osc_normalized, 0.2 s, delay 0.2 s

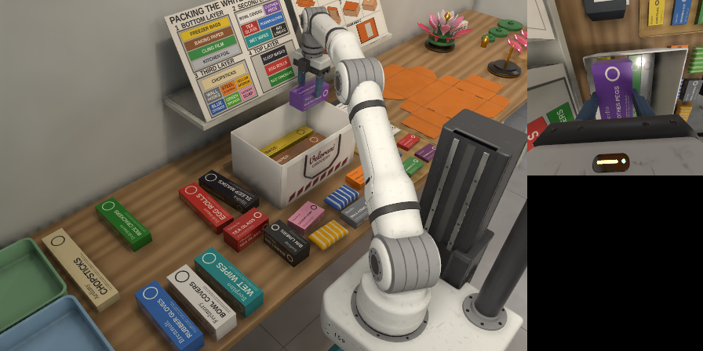R -341 -596 240, 0 0 -100, 2 100 0, 58. Base. Camera 657 221 986, -53 -54 -65, -72 70 0

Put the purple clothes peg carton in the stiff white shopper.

[0.011, 0.013, -0.141, 0.000, 0.000, -0.014, 0.06, 0.000, 0.000, 0.000]
